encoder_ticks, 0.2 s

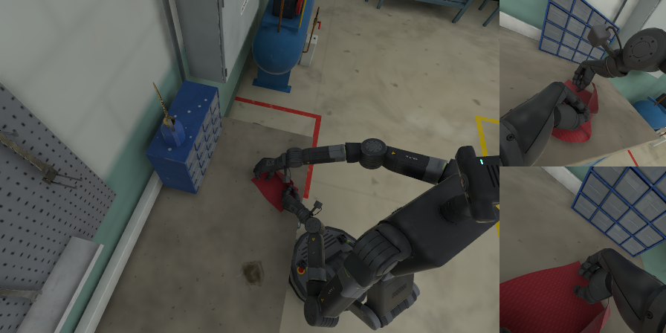R joints 71 -21 -99 34 -105 33 -165, 517 259 17, -1 11 -99, 67 74 7, 21, tips 15 29 125, 21 65 125, 4 65 125, -12 66 122, -28 68 109. L joints -19 31 -24 123 -41 -39 135, 395 182 43, 70 -57 -43, -66 -75 -8, 0, tips 14 -40 125, 22 -50 126, 5 -51 126, -13 -47 121, -28 -49 109. Torso joints 360. Camera 84 637 1169, 39 -27 -88, -51 -86 4
2852,1808,922,2440,855,2422,172,21,15,29,125,21,65,125,4,65,125,-12,66,122,-28,68,109,1830,2404,1780,3452,1578,1607,3586,0,14,-40,125,22,-50,126,5,-51,126,-13,-47,121,-28,-49,109,360

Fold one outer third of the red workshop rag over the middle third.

2847,1808,919,2438,852,2417,173,23,15,28,124,21,65,126,4,66,125,-12,66,122,-28,68,109,1833,2437,1788,3446,1605,1639,3592,0,17,-64,116,20,-38,121,4,-46,123,-13,-47,121,-28,-49,109,360
